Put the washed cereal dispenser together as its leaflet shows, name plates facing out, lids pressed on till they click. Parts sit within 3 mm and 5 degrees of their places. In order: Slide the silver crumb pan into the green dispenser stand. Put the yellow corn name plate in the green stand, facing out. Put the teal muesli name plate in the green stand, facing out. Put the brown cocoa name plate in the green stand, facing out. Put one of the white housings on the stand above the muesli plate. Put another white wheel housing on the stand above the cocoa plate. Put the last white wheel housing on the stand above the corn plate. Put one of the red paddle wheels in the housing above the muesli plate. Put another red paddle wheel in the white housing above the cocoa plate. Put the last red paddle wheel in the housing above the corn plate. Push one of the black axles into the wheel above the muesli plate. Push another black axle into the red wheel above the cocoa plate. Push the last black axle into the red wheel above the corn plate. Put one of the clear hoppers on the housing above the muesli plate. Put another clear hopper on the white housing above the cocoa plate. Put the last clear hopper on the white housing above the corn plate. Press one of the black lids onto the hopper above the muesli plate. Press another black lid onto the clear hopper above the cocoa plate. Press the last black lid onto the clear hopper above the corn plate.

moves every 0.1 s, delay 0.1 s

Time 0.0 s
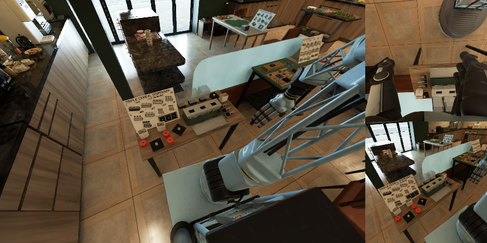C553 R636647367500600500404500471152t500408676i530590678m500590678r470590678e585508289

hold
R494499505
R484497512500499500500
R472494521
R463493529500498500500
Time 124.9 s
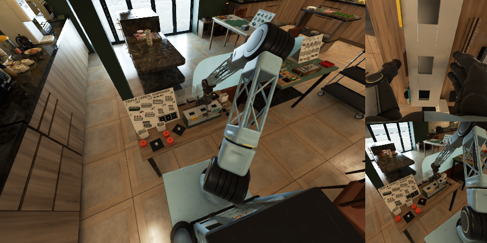C553 R548703436499600500460500592125t500425676i530573678m500573678r470573678e575545366

Ri500496500m500496500r500496500
Ri500496500m500496500r500496500
Rt500502500i500496500m500496500r500496500
Rt500502500i500496500m500496500r500496500
Rt500503500i500495500m500496500r500495500
Rt500503500i500495500m500496500r500495500
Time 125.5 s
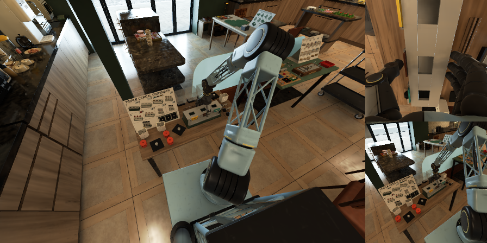C553 R548703436499600500460500592112t500431676i530566678m500566678r470565678e575545366

Rt500504500i500495500m500496500r500495500
Rt500504500i500495500m500495500r500495500
Rt500504500i500501500r500501500
Rt500504500i500501500m500501500r500501500
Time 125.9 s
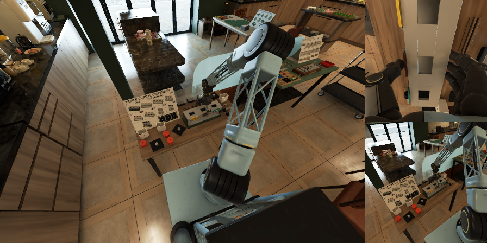C553 R547703436499600500460500592105t500434676i530561678m500562678r470561678e575545366

Rt500504500m500501500
Rt500504500
Rt500501500i500499500m500499500r500499500
Rt500509500i500494500m500494500r500494500
Rt500518499i500489500m500489500r500489500
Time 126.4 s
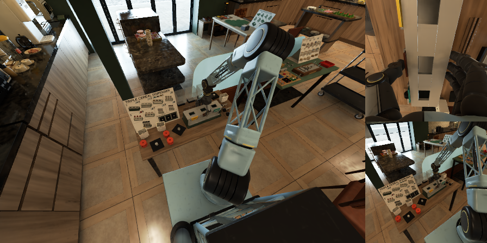C553 R548703436499600500460500592100t500438676i530562678m500562678r470562678e575545366

Rt500526498i500486500m500485500r500485500
Ri500486500
Rt500526498i500485500m500485500r500485500
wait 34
R498500504
R496500508
R495500512
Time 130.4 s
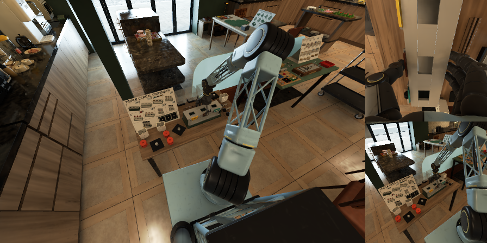C553 R547703436499600500460500592098t500438676i530560678m500560678r470560678e575545366

R494500514i500489500m500489500r500489500
R493499517i500490500m500490500r500490500
R492500519
R491500521
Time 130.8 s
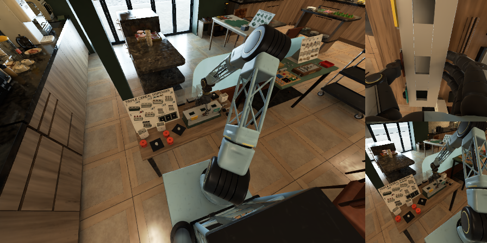C553 R546702439500600499460501592099t500431675i530553678m500553678r470553678e574547369

R491501521
R491502520
R491503519
hold
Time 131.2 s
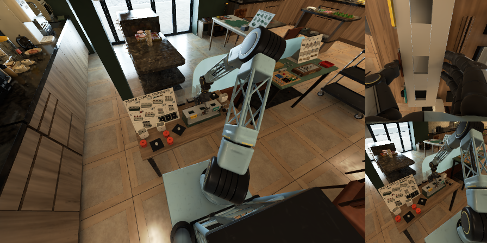C553 R545702443501600497460503592099t500428674i530550678m500550678r470550678e572549371

hold
R494505511
hold
hold
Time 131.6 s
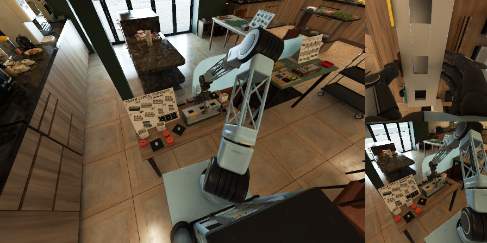C553 R544702445501600497460503592099t500427673i530549678m500549678r470549678e572550371

hold
hold
R497503504
R500502500t500528501i500497500m500497500r500497500
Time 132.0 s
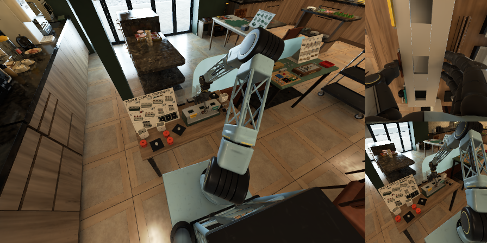C553 R544702445500600498460502592099t500428674i530550678m500550678r470550678e572550371

R500502500t500508501i500498500m500498500r500498500
Rt500498499i500499500m500499500r500499500
Rt500498499
Rt500499500i500501500m500501500r500501500
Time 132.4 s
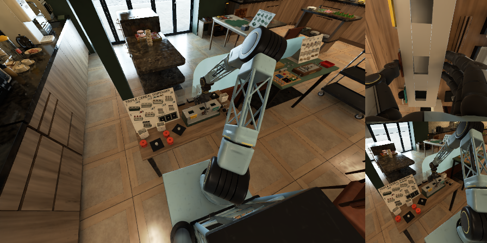C553 R545703443499600500460499592101t500426674i530551678m500551678r470551678e573549370

hold
R499499501t500500501i500504500m500504500r500504500
Ri500509500m500509500r500509500
Rt500500502i500514500m500514500r500514500
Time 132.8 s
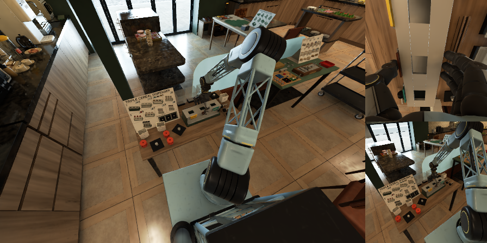C553 R544703444499600500460500592107t500422673i530552678m500552678r470552678e573549370

Rt500499503i500515500m500515500r500515500
Rt500498503i500514500m500514500r500514500
Rt500498502
Rt500496501
